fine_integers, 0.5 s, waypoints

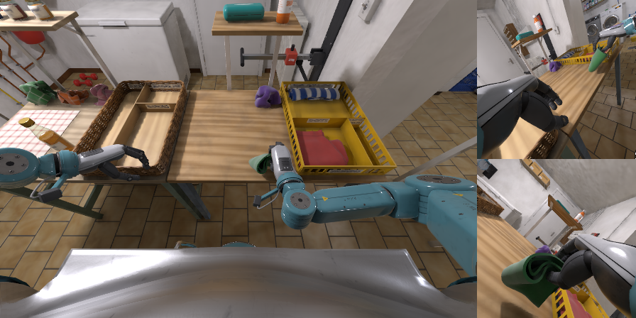R 425 -115 134, 61 0 -79, 79 0 61, 10, tips 16 33 123, 21 58 124, 4 58 124. L 353 294 162, -2 -40 -92, -84 50 -20, 25, tips 15 -27 124, 21 -67 126, 4 -67 126. Base. Head 0 57. Camera 127 0 582, 54 0 -84, 0 -100 0
42501,-11518,13364,18479,18479,6294,985,1595,3325,12311,2134,5777,12449,405,5843,12420,35272,29444,16177,13858,-25309,5135,2465,1482,-2713,12426,2088,-6678,12560,395,-6677,12552,0,0,0,8,10002

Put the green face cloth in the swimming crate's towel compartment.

42732,-11511,14068,18746,18735,5949,0,1613,4185,12073,2092,5210,12252,411,5674,12343,35273,29451,16184,13860,-25311,5134,2437,1493,-2764,12429,2086,-6685,12558,400,-6597,12547,0,-5,0,13,9997
